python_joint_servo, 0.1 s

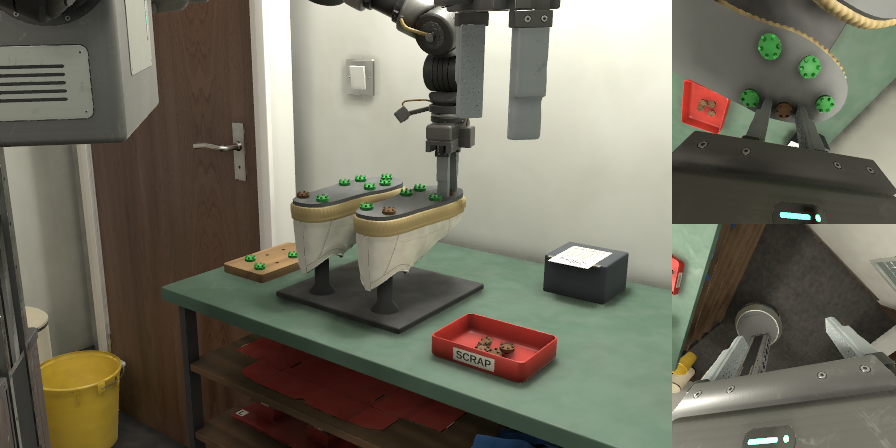R joints -26 141 16 119 -50 29 150, 437 -408 440, 0 0 -100, 0 -100 0, 110. L joints 97 28 -127 70 -60 16 -80, 619 336 211, 0 0 -100, 56 83 0, 34. Torso joints 909. Camera 245 -949 508, 13 96 -26, 99 -13 -2
right.servo_j([-0.449, 2.466, 0.285, 2.074, -0.864, 0.514, 2.610])
right.gripper.move(0.110)
left.servo_j([1.689, 0.492, -2.210, 1.225, -1.042, 0.286, -1.393])
left.gripper.move(0.034)
torso.move(0.909)

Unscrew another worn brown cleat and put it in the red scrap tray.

left.servo_j([1.688, 0.492, -2.210, 1.224, -1.042, 0.288, -1.394])
left.gripper.move(0.000)
